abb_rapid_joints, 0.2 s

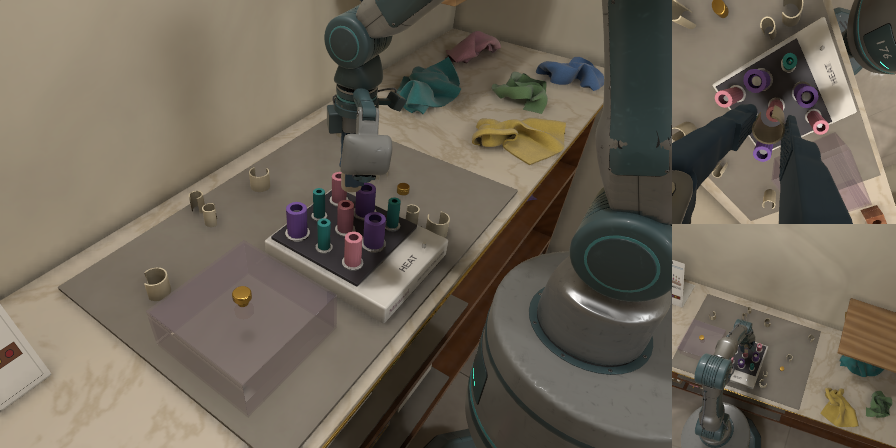R joints 17 12 121 0 47 -43, 437 -127 190, 0 -1 -100, -44 90 0, 35. Torso joints 151. Camera 239 601 727, 23 -73 -65, -95 -31 1
MoveAbsJ [17.2,12.0,120.9,-0.5,47.1,-42.7], vmax, fine, tool0;
g_MoveTo 34.6;
Set_torso [150.8];

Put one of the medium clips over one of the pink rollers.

MoveAbsJ [16.5,13.7,121.4,0.3,44.9,-42.3], vmax, fine, tool0;
g_MoveTo 0.0;
